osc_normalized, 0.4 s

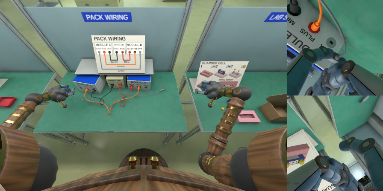R 620 -441 205, 65 30 -70, 63 30 72, 0, tips 0 34 114, 25 0 179, -1 -8 139, -25 0 179. L 656 632 118, 71 -17 -68, -66 15 -73, 0, tips 0 -34 114, 16 -1 180, -1 8 139, -17 2 181. Base. Head 0 56. Camera 105 2 877, 56 0 -83, 0 -100 0

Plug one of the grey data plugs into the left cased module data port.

[0.000, 0.000, 0.000, 0.000, 0.000, 0.000, 1.00, 0.000, 0.000, 0.000, 0.000, 0.000, 0.000, 0.000, 0.000, 0.000, 0.000, 0.000, 0.000, 0.014, -0.013, -0.086, 0.053, 0.008, -0.027, 1.00, 0.000, 0.000, 0.000, 0.000, 0.000, 0.000, 0.000, 0.000, 0.000, 0.000, 0.000, 0.000, 0.000, 0.000, 0.000, 0.000, 0.000]
